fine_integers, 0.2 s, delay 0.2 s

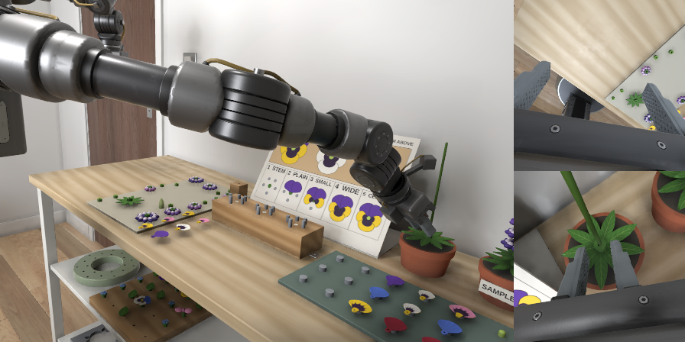R 630 -788 99, 61 -40 -68, -55 -84 0, 27. L 584 214 315, 0 0 -100, 34 -94 0, 110. Base. Camera -183 -893 399, 81 53 -26, 56 -82 6
63050,-78801,9902,25772,-7698,11229,2705,58376,21372,31499,-30920,-5333,47,11000,0,0,0

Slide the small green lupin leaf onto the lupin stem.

58540,-70082,12828,26489,-6275,11575,2705,58259,21375,31582,-30921,-5335,21,11000,-2,0,0
